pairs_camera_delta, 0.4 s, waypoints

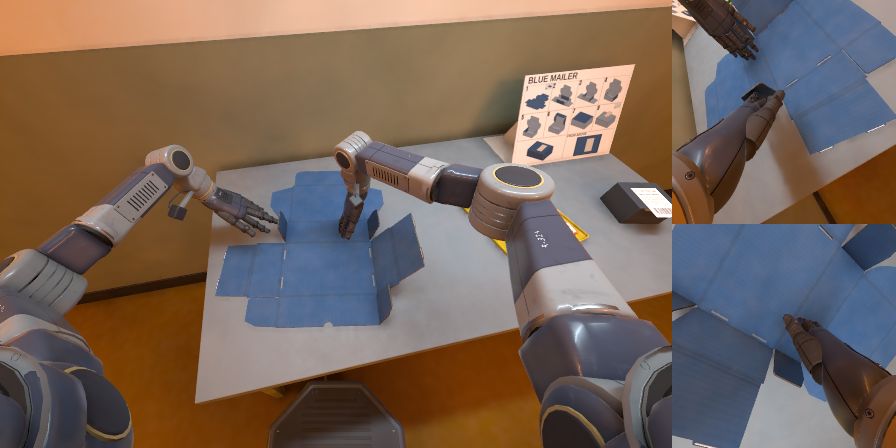R 106 -3 734, 71 45 53, -70 41 59, 31, tips 55 104 74, 27 144 97, 4 156 98, -18 145 98, -39 121 88. L -287 17 734, -24 61 76, -96 -6 -26, 34, tips 56 -104 74, 26 -141 100, 3 -164 86, -17 -145 97, -39 -120 88. Base. Head 0 53. Camera 655, 0 -61 -80

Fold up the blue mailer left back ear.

R: position x=-1 y=+5 z=+4 rotation rx=-0.5 ry=+2.0 rz=-1.3 grip=+3 thumb thumb_x=+0 thumb_y=+0 thumb_z=+0 index index_x=+0 index_y=+0 index_z=+0 middle middle_x=-4 middle_y=+4 middle_z=-4 little little_x=-1 little_y=+2 little_z=-3 | L: position x=+68 y=-9 z=-7 rotation rx=-0.9 ry=-5.4 rz=+4.0 grip=-2 thumb thumb_x=-1 thumb_y=+0 thumb_z=+1 index index_x=+0 index_y=-1 index_z=-2 middle middle_x=+1 middle_y=+4 middle_z=+7 ring ring_x=+0 ring_y=+0 ring_z=+0 little little_x=-1 little_y=-2 little_z=-3 | base forward=+0 left=+0 turn_left=+0.0
